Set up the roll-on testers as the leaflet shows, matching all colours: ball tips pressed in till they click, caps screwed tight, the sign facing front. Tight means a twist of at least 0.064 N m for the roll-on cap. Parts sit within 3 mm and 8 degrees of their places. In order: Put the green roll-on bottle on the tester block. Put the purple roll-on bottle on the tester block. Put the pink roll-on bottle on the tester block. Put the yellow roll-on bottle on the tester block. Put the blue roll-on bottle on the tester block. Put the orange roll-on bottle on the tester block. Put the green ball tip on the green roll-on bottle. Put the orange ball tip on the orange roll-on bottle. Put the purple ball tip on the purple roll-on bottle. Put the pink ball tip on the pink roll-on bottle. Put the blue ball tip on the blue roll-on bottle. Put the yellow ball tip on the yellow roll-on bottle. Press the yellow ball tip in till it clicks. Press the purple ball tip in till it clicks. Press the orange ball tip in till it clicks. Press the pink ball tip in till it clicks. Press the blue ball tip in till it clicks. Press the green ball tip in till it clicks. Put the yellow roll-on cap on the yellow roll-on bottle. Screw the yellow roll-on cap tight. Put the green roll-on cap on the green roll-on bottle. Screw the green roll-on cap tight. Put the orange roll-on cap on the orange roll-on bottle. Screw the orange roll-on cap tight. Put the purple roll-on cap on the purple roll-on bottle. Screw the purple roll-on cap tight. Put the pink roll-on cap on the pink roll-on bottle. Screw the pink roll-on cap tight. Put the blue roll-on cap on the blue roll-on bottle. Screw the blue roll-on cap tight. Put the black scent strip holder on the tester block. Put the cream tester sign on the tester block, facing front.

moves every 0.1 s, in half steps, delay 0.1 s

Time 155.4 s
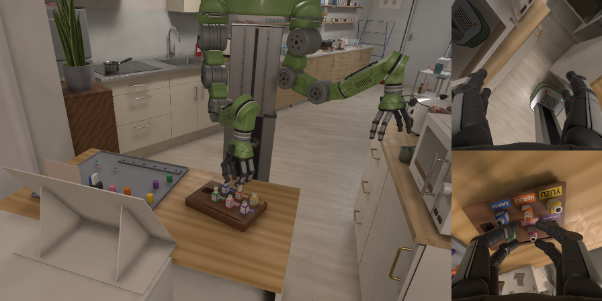C525 R515637481492599488570497429028t519477647i518522646m482522646r482478647e501602559 L662605518514598485409506458126t518574647i518426647m482426647r482574647e608583577

R388488546501500501500
R378496549
R378500549
R378502549
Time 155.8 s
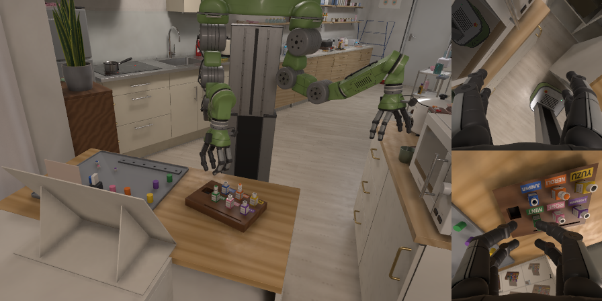C525 R494633490492599488570496429028t519477647i518522646m482522646r482478647e492604567 L661605519514598484409506459126t518574647i518426647m482426647r482574647e608583577

R378502549503500503500
R378500549
R381500549
R379500551
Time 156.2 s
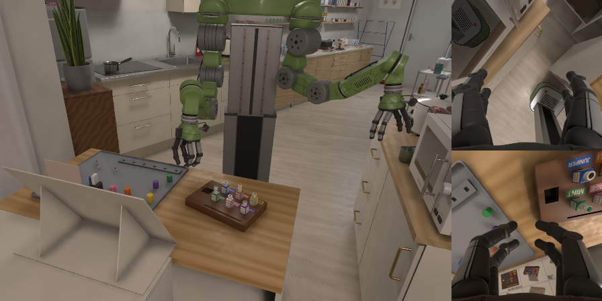C525 R468633500492599488570497429028t519477647i518522646m482522646r482478647e484606576 L661605518514598484409506458126t518574647i518426647m482426647r482574647e608583577

R378500549
R378500549503498503500
R378500549
R380500548
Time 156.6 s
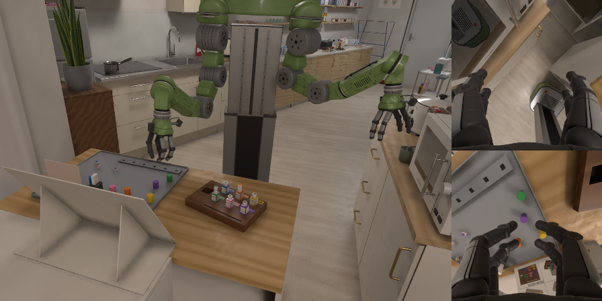C525 R442633511492599489571498429028t519477647i518522646m482522646r482478647e477606580 L661605519514598484409506458126t518574647i518426647m482426647r482574647e608583577

R379500551
R379498551
R381500549
R382506548501500504500
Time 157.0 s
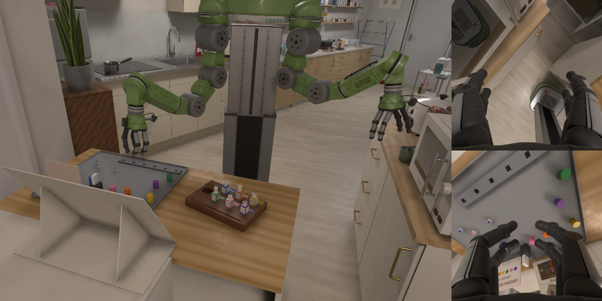C525 R415633521492599489571498430028t519477647i518522646m482522646r482478647e467604580 L661605518514598484409506458126t518574647i518426647m482426647r482574647e608583577

R392522544
R411548539
R436568527
R465578515
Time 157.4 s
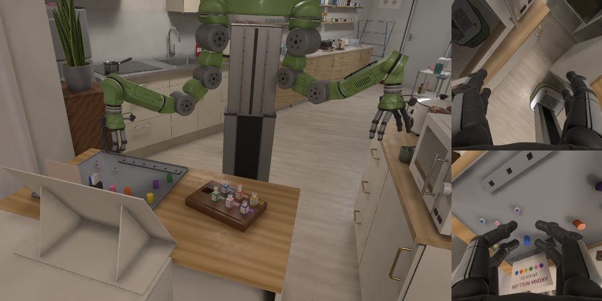C525 R392639530491599490571499430028t519477647i518522646m482522646r482478647e456603580 L661605519514598484409506459126t518574647i518426647m482426647r482574647e608583577

R488570508
R500548503
R501526501
Re508492503
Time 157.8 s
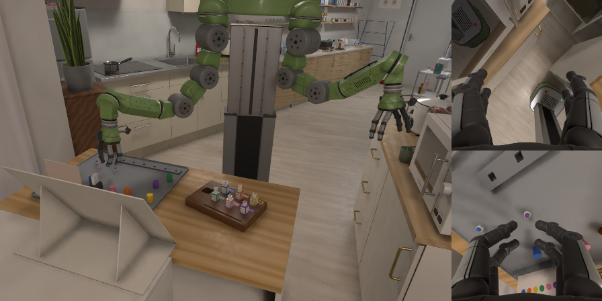C525 R387653532491599490571500430028t519477647i518522646m482522646r482478647e455606582 L661605518514598484409506458126t518574647i518426647m482426647r482574647e608583577

hold
hold
hold
hold
hold
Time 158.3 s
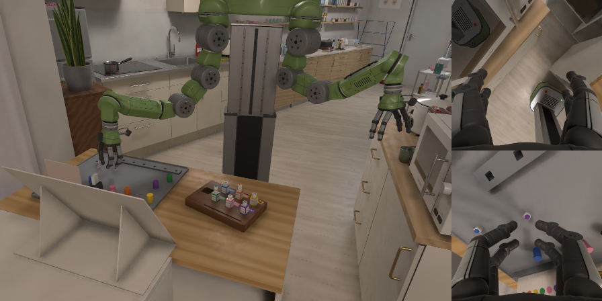C525 R387655532490599490571500430028t519477647i518522646m482522646r482478647e456605582 L661605518514598484409506458126t518574647i518426647m482426647r482574647e608583577

R504498502
hold
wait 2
R503506503
R503516503
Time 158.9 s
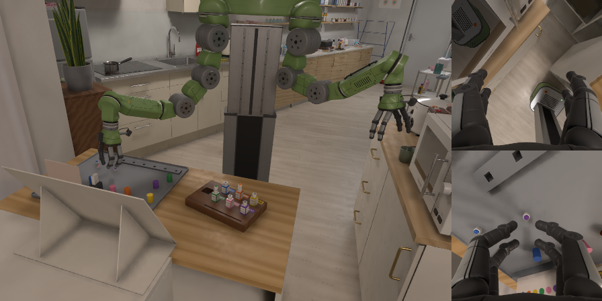C525 R388654532490599490571500430028t519477647i518522646m482522646r482478647e456606582 L661605519514598484409506458126t518574647i518426647m482426647r482574647e608583577

R503524503
R503530503
R503526503
R501518501
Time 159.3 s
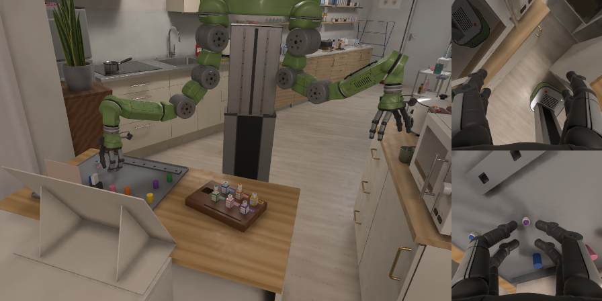C525 R388660532490599490571500430028t519477647i518522646m482522646r482478647e457607583 L661605518514598484409506458126t518574647i518426647m482426647r482574647e608583577

hold
hold
R500500503
hold
Rt500503500i500498500m500498500r500503500
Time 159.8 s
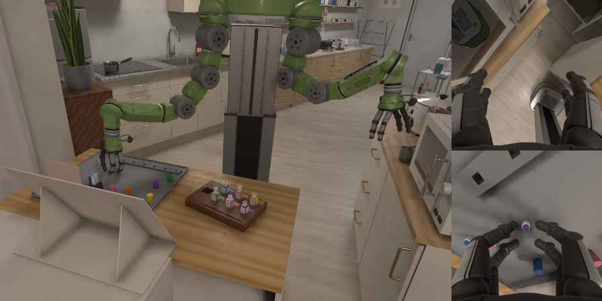C525 R388662532490599490571500430028t519478647i518522646m482522646r482478647e457607583 L661605518514598484409506458126t518574647i518426647m482426647r482574647e608583577

Rt500505500i500496500m500496500r500505500
Rt500505500i500496500m500496500r500505500
Rt500505500i500496500m500496500r500505500
Rt500505500i500496500m500496500r500505500
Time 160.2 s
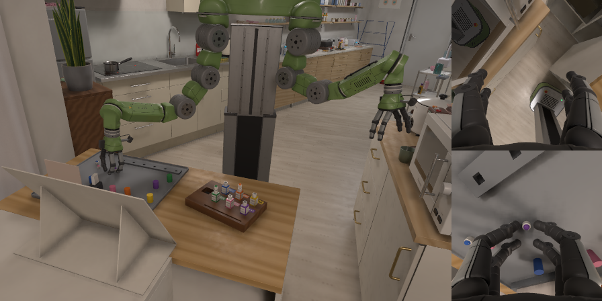C525 R388662532490599490571500430020t519482647i518519646m482518646r482482647e457607583 L661605519514598484409506458126t518574647i518426647m482426647r482574647e608583577

Rt500505500i500496500m500496500r500505500
Rt500505500i500496500m500496500r500505500
R501496501t500505500i500496500m500496500r500505500
R501492501t500501500i500501500m500496500r500505500
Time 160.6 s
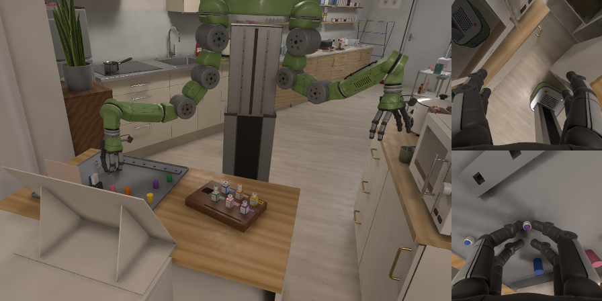C525 R388662532490599490571500430011t519488647i518515647m482514646r482488647e457607583 L661605519514598484409506458126t518574647i518426647m482426647r482574647e608583577

R500488500m500496501r500505500
R500484500t500499499i500500499m500496500r500505499
R501474501i500499500m500495500r500504500
R501466501t500501500r500501500
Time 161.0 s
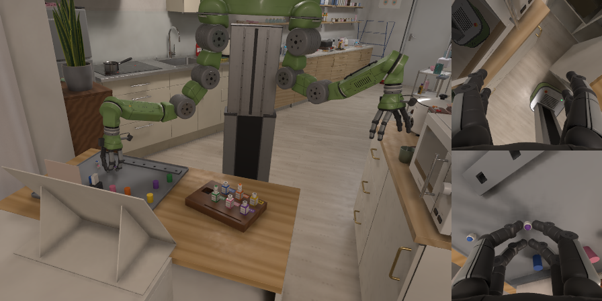C525 R388659532490599490571500430013t519487647i518516647m482509647r482494646e457607583 L661605518514598485409506458126t518574647i518426647m482426647r482574647e608583577

R501470501t500505499i500494499m500495498r500505498
R501480501t500507498i500491497m500492496r500508496
R500488503
Rt500506497i500491496m500492496r500508496
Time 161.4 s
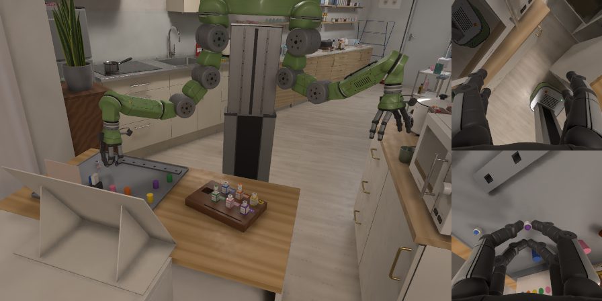C525 R389654532490599490571500430009t519489647i518515647m482507646r482495646e457606582 L661605519514598484409506458126t518574647i518426647m482426647r482574647e608583577

Ri500491497
Ri500492497
R501496501t500506498
R501486501
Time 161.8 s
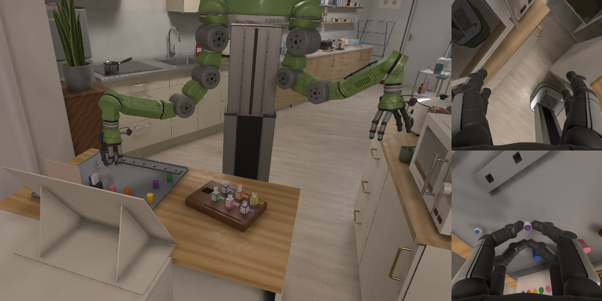C525 R388654532490599490571500430009t519489646i518515646m482507646r482495646e457606582 L661605518514598484409506458126t518574647i518426647m482426647r482574647e608583577

R503472500
R510448496
R525428489
R553432475
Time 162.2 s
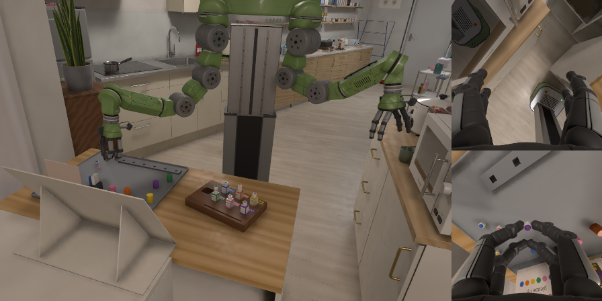C525 R390645531490599490571500430009t519489647i518515646m482507646r482495646e456604582 L661605518514598484409506458126t518574647i518426647m482426647r482574647e608583577

R580446458500500497500
R600468447
R610488440
R614498439
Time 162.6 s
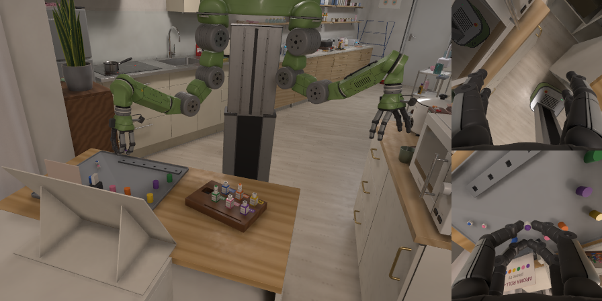C525 R408636521490599490571500430009t519489647i518515646m482507646r482495646e462603579 L661605519514598485409506458126t518574647i518426647m482426647r482574647e608583577

R616500440500502497500
R613500440
R613500440
R613498440500500497500e534490478 Le500502500
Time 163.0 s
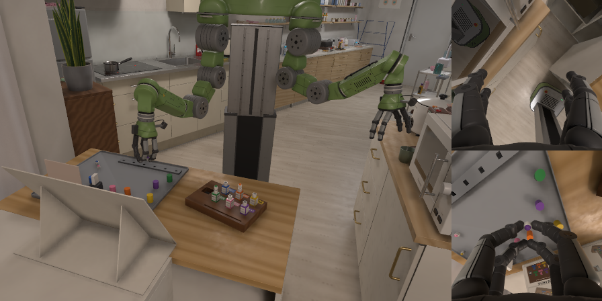C525 R433636508490599490570500429009t519489646i518515646m482507646r482495646e472605576 L661605518514598485409506458126t518574647i518426647m482426647r482574647e608583577

R614498442
R614500442
R613500440
R611498439497500497500
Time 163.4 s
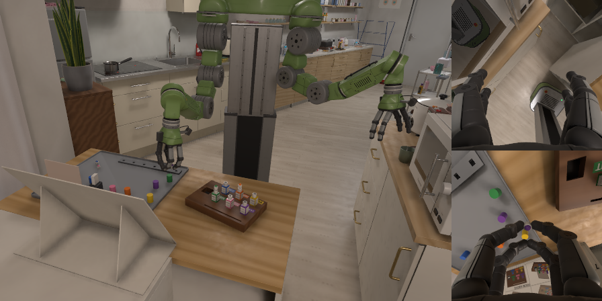C525 R458636494491599491570500429009t519489646i518515646m482507646r482495646e479603571 L661605519514598485409506458126t518574647i518426647m482426647r482574647e608583577

R613498440
R611498442500502497500
R611498442
R611498439497500497500
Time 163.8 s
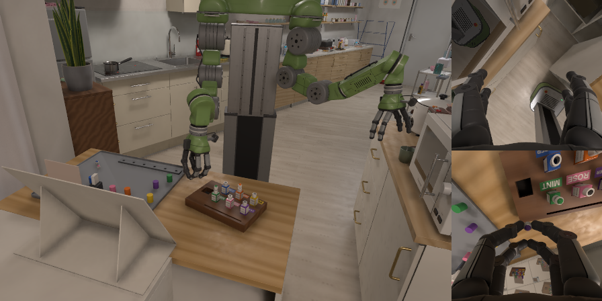C525 R483636481491599491569500428009t519489646i518515646m482507646r482495646e487600561 L661605518514598485409506458126t518574647i518426647m482426647r482574647e608583577

R611498439
R611498442
R608498444
R591506452497500497500
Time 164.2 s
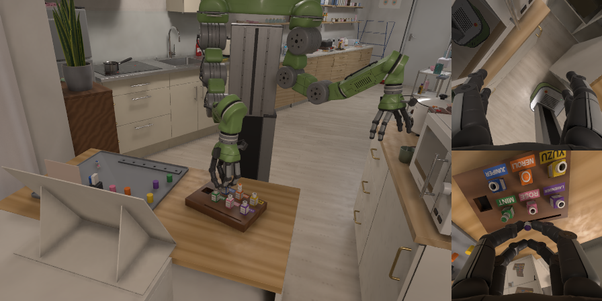C525 R508636467492599491569499428009t519490646i518515646m482507646r482495646e497593548 L661605518514598485409506458126t518574647i518426647m482426647r482574647e608583577

R570518462
R538524480
R512524492
R497516500
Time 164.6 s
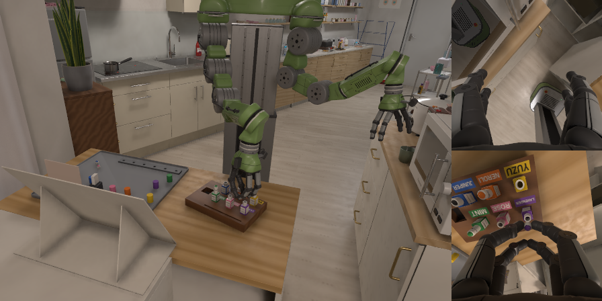C525 R521640460492599491569499428009t519490646i518515646m482507646r482495646e505586541 L662605518514598485409506458126t518574647i518426647m482426647r482574647e608583577

Rt500504498i500495498m500495498r500505498
R497498503i500496499m500496499
Rt500504499
Rm500495498
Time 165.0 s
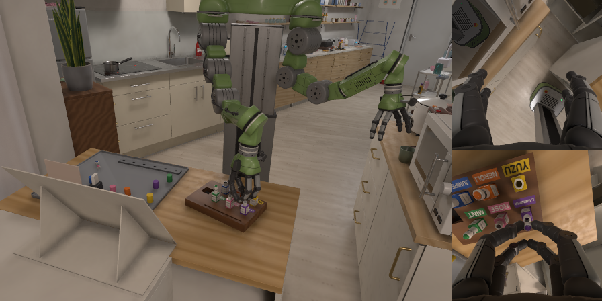C525 R521642460493599490569498428009t519490646i518515647m482507647r482495646e505586541 L661605519514598484409506459126t518574647i518426647m482426647r482574647e608583577

Ri500494498
hold
R496498504
hold
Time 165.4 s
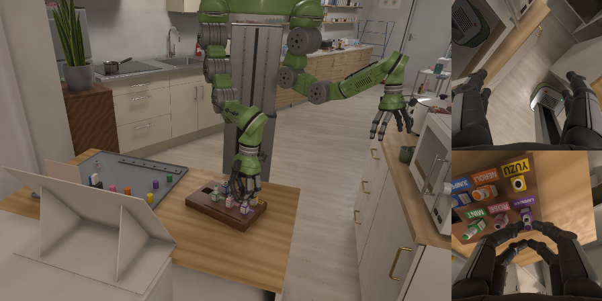C525 R521642460493599490569498428009t519490647i518515647m482507646r482495646e505586541 L662605518514598485409506458126t518574647i518426647m482426647r482574647e608583577

hold
R497498503
hold
R497502503e499510496
R497508503
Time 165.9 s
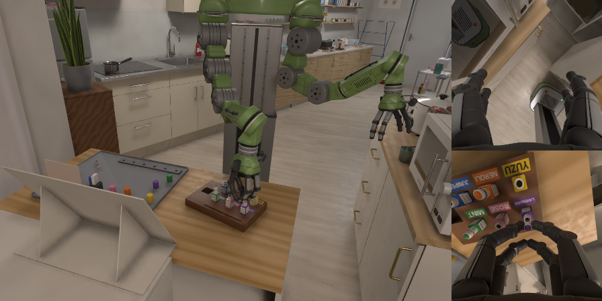C525 R520642460493599490569498428009t519490647i518515647m482507646r482495646e505586541 L661605518514598484409506458126t518574647i518426647m482426647r482574647e608583577

R497510503
R499508501
R498510504501500499500
R498508504
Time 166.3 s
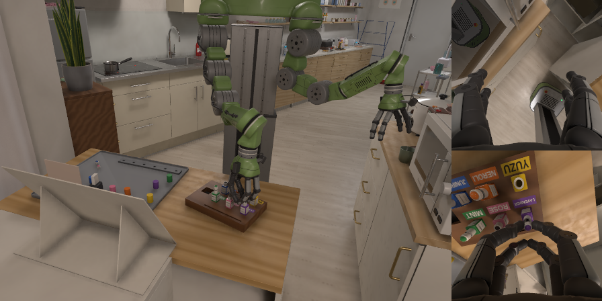C525 R520644460493599490569498428009t519490647i518515647m482507646r482495646e505588541 L661605518514598484409506458126t518574647i518426647m482426647r482574647e608584577

hold
R498504504
hold
hold
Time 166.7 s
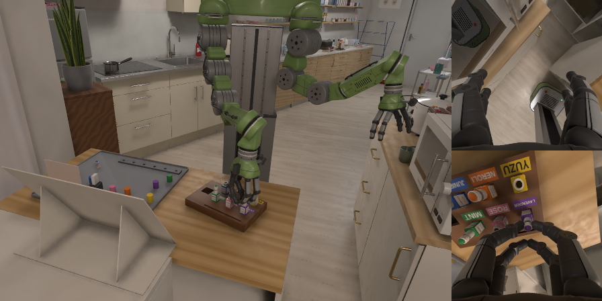C525 R520645460494599491569498428009t519490647i518515647m482507646r482495646e505588541 L662605519514598484409506458126t518574647i518426647m482426647r482574647e608584577

R497500503
Rt500502499i500497499m500498499r500502499
Rt500501500i500499500m500499500r500501500
Rt500499500i500501500m500501500r500499500
Rt500498500i500502500m500502500r500498500
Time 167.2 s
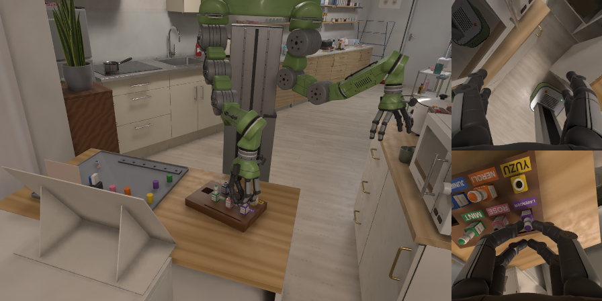C525 R520645460494599491569498428010t519489647i518516647m482508647r482494647e505588541 L661605518514598484409506458126t518574647i518426647m482426647r482574647e608584577

Rt500497500i500502500m500502500r500498500
Rt500497500i500503500m500503500r500497500
Rt500492500i500508500m500510500r500488500
Rt500491500i500509500m500512500r500486500
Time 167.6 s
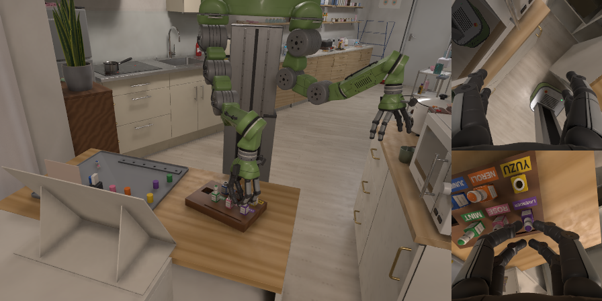C525 R520645460494599491569498428016t519486647i518519647m482511647r482491646e505588541 L661605518514598485409506458126t518574647i518426647m482426647r482574647e608584577

Ri500506500
Ri500501500
Ri500497500
hold
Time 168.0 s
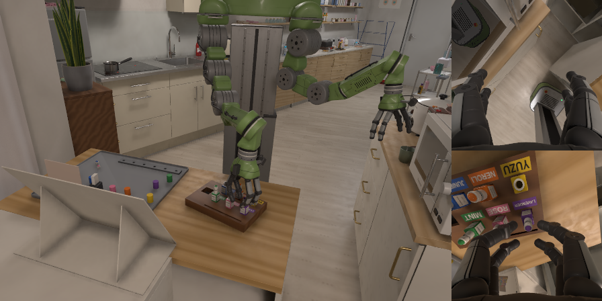C525 R520645460494599491569498428031t519478647i518525647m482522647r482479646e505588541 L661605518514598484409506458126t518574647i518426647m482426647r482574647e608584577

R497490503
R497478503
R496460504
R491440505
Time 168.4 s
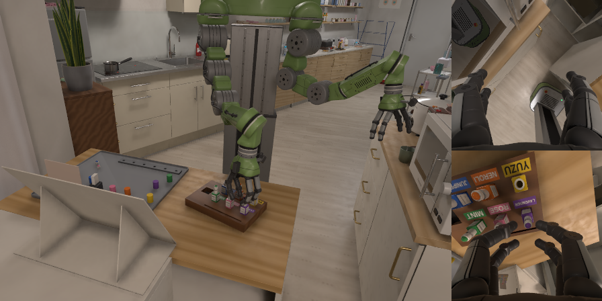C525 R520642460494599491569498428028t519478647i518522647m482522647r482478647e505588541 L661605518514598485409506458126t518574647i518426647m482426647r482574647e608584577

R465446518500498500500
R425472539500494500500
R396492555501492501500
R383498561501492501500
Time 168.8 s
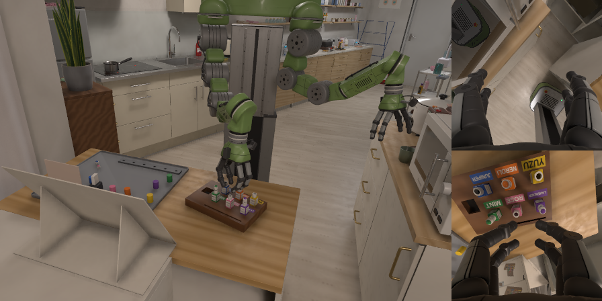C525 R510634466494599489571497430028t519478647i518522647m482522647r482478647e501591544 L662605518514598485409506459126t518574647i518426647m482426647r482574647e608584577

R379500562501490501500
R380500561501490501500
R383500561501490501500
R383502561503490503500
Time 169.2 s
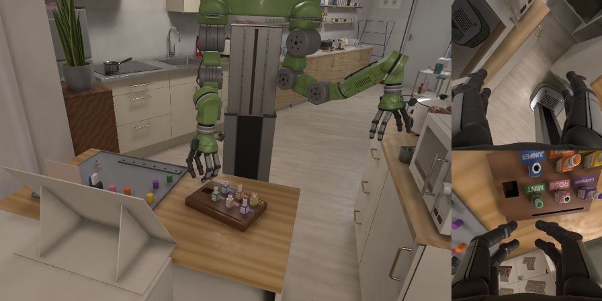C525 R484633478495599488576497436028t519478647i518522647m482522647r482478647e489599556 L661605519514598485409506458126t518574647i518426647m482426647r482574647e608584577

R380502561503490503500
R380500561501492501500
R380500561501492501500
R381500562503490503500
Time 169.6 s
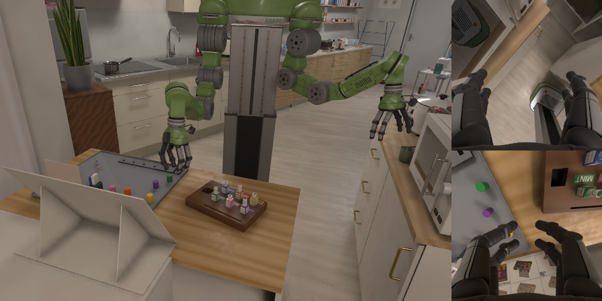C525 R459633491495599488581497441028t519478647i518522647m482522647r482478647e480603566 L661605518514598484409506458126t518574647i518426647m482426647r482574647e608584577

R381500562503490503500
R381500562501490501500
R381500562501490501500
R381500562500490503500
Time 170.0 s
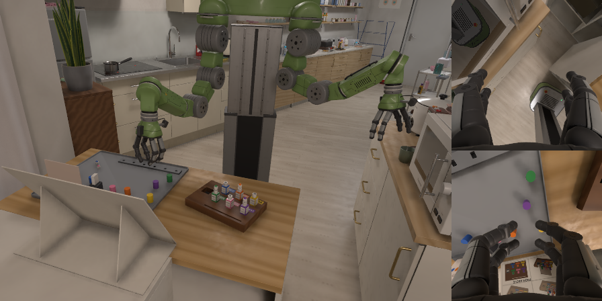C525 R433633504495599488585498448028t519478647i518522647m482522647r482478647e472603572 L661605519514598484409506459126t518574647i518426647m482426647r482574647e608584577

R383500561500490503500
R383500561500492503500
R383500561500492503500
R384500562501490501500
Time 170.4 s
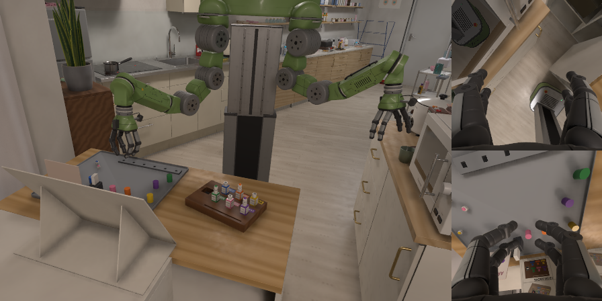C525 R407634517495599488589498454028t519478647i518522647m482522647r482478647e462601576 L661605518514598484409506458126t518574647i518426647m482426647r482574647e608584577

R386500561500490503500
R387502560500492503500
R395516556500492503500
R411544547500492503500
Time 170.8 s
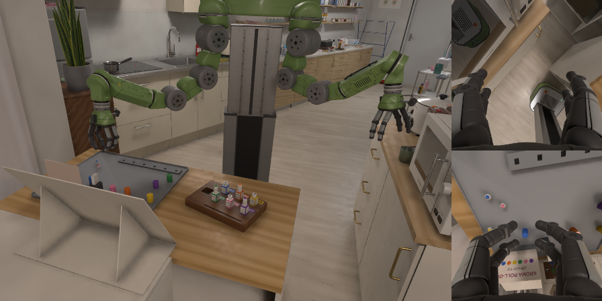C525 R382634530496599487592499461028t519478647i518522647m482522647r482478647e448596578 L661605518514598484409506459126t518574647i518426647m482426647r482574647e608584577

R437566534
R466578519
R488572508498500504500
R500550503
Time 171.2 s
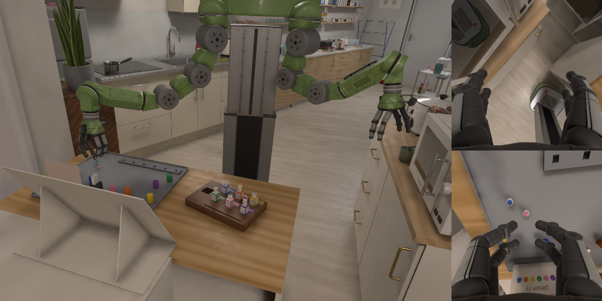C525 R370649536497599487593498463028t519478647i518522647m482522647r482478647e440596579 L661605519514598484409506458126t518574647i518426647m482426647r482574647e608584577

R503526500500500503500
hold
hold
hold
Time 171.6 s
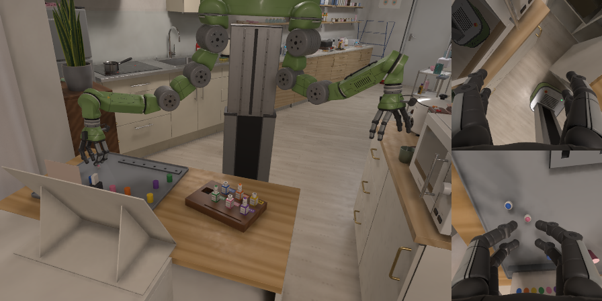C525 R370655536495599487593500464028t519478647i518522647m482522647r482478647e441598580 L661605518514598484409506458126t518574647i518426647m482426647r482574647e608584577

hold
hold
R506500500
hold
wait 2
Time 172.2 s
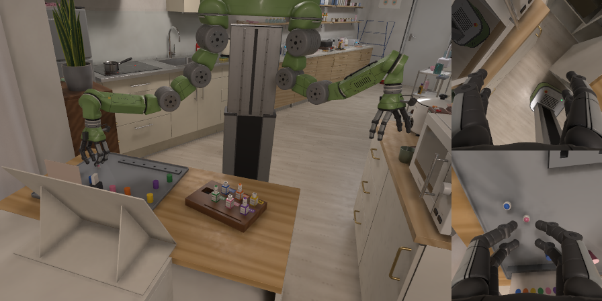C525 R370655536495599487593500464028t519478647i518522647m482522647r482478647e442598580 L661605518514598484409506458126t518574647i518426647m482426647r482574647e608584577

R500504500
R501512499
R501522499
R501528499
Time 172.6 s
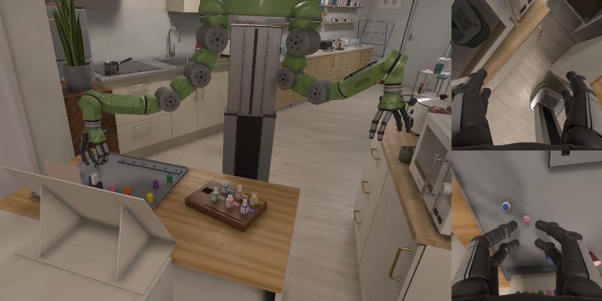C525 R370657536495599487593500464028t519478647i518522647m482522647r482478647e441598580 L661605519514598484409506458126t518574647i518426647m482426647r482574647e608584577

R503524500
R501516501
R501508501
hold
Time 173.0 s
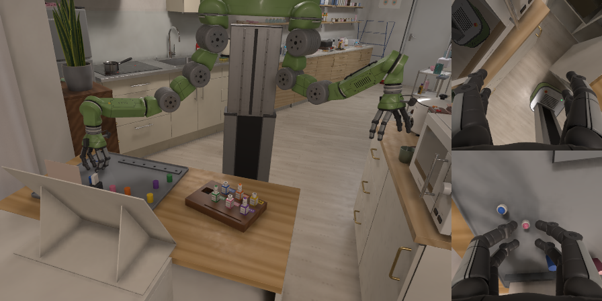C525 R370662535495599487593500464028t519478647i518522647m482522647r482478647e441599580 L661605518514598484409506458126t518574647i518426647m482426647r482574647e608584577

hold
Rt500504500i500497500m500497500r500503500
Rt500506500i500495500m500494500r500505500
Rt500506500i500495500
Rt500506500i500495500m500494500r500505500
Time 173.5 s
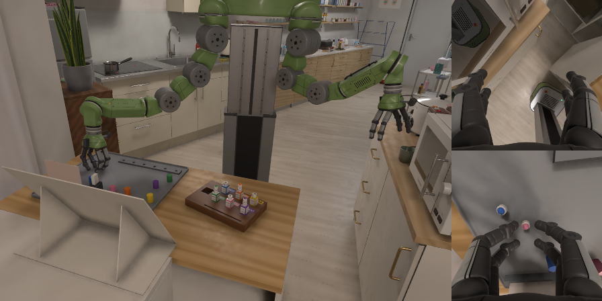C525 R370662535495599487593500464023t519481647i518520647m482520647r482480647e442599580 L661605518514598484409506458126t518574647i518426647m482426647r482574647e608584577

Rt500506500i500495500m500494500r500505500
Rt500506500i500495500m500494500r500505500
Rt500506500i500495500m500494500r500505500
Rt500501499i500499499m500494499r500505500
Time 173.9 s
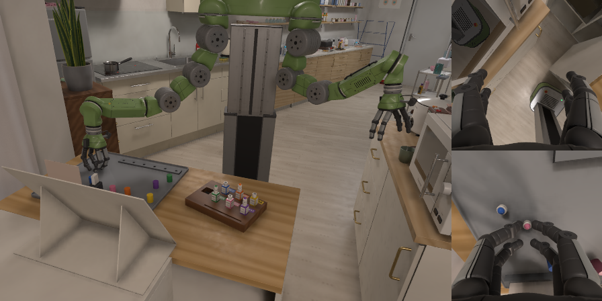C525 R370662535495599487593500464011t519488647i518515647m482513647r482486647e442599580 L661605518514598484409506458126t518574647i518426647m482426647r482574647e608584577

Rt500500499m500494500r500505500
Rm500495500r500505500
Rr500505500
Rt500503499i500496499m500497498r500503498
